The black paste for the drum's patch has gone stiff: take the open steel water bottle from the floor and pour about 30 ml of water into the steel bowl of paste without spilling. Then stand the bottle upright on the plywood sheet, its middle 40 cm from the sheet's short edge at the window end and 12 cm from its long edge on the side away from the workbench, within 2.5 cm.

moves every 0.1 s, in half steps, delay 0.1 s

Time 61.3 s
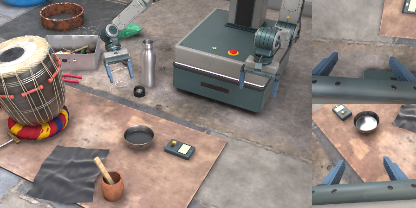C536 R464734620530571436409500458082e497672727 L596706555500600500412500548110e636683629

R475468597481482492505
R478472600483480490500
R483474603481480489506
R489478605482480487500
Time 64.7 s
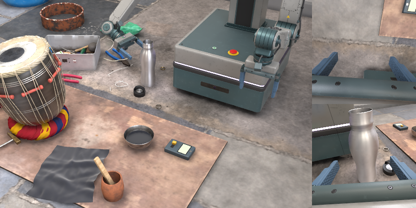C536 R481742686572530438435500424109e495659752 L596706555500600500412500548110e636683629

R528536478
R528534478
R529532476
R531530478
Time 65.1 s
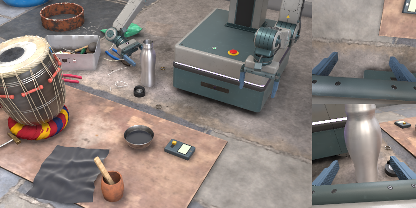C536 R486748682572530438435500424109e498664747 L596706555500600500412500548110e636683629

R530528475
R530526475
R527524475
R525520479
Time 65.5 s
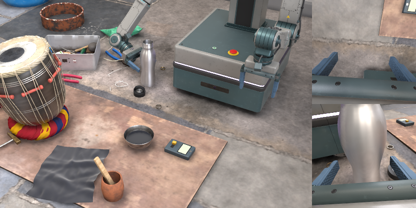C536 R491754677572530438435500424109e502668742 L596706555500600500412500548110e636683629

R520516482
R514510490
R507506493
hold
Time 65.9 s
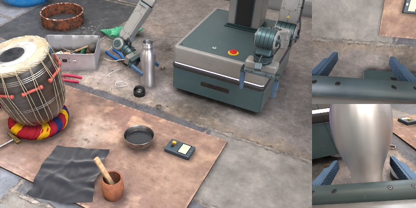C536 R495757675572530438435500424109e504671739 L596706555500600500412500548110e636683629

hold
hold
R500498500500500500484
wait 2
R501498498
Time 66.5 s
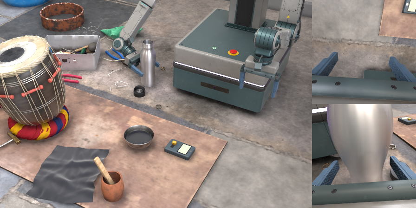C536 R495757674572530438435500424103e505671738 L596706555500600500412500548110e636683629

hold
hold
R500498500502500501485
hold
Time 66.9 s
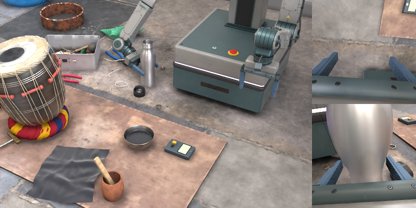C536 R495757674572530438435500424083e505671738 L596706555500600500412500548110e636683629

R500500500
hold
R500500500499500502491
hold
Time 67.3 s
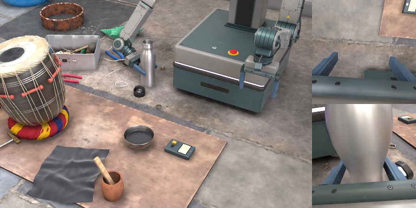C536 R495758674572531438435500424070e505671738 L596706555500600500412500548110e636683629

R500498500
hold
R501498498500500500494
hold
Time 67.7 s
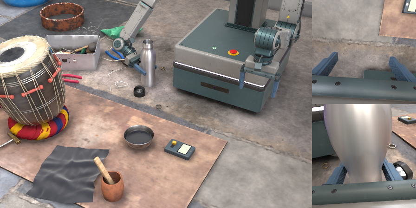C536 R495758674572531438435500424067e505671738 L596706555500600500412500548110e636683629

R500498500500500500490
R500498500500500500490
R500498500500500500490
hold
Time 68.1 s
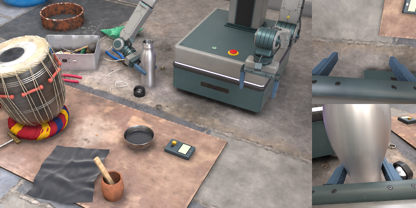C536 R495758674572531438435500424067e505671738 L596706555500600500412500548110e636683629

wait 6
L500498500
L496500499499502502500
L491502496498504503500
L485504494497508505500
L475506490494512505500
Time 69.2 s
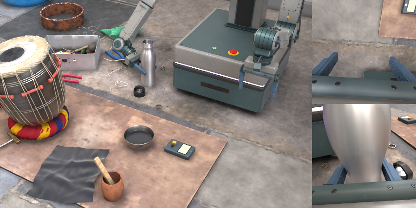C536 R495758674572531438435500424067e505671738 L595707555499600499413500549110e636683629

L468510487493516507500
L457514481491520509500
L449518478490522510500
L440520477486526512500
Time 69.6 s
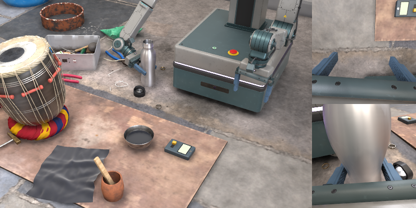C536 R495758674572531438435500424067e505671738 L588709552495600496419498558110e632683630

L436522476485528514500
L431522476485530514500
L430522475485532514500
L427522478485532514500
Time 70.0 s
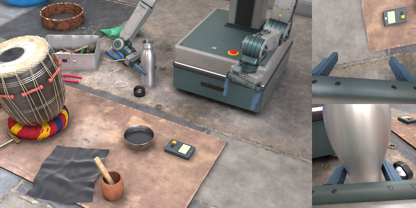C536 R495758674572531438435500424067e505671738 L577713548485598489430498572110e626682631

L426524479484532516500
L427526482486532517500
L427526485487532518500
L428526491488532516500
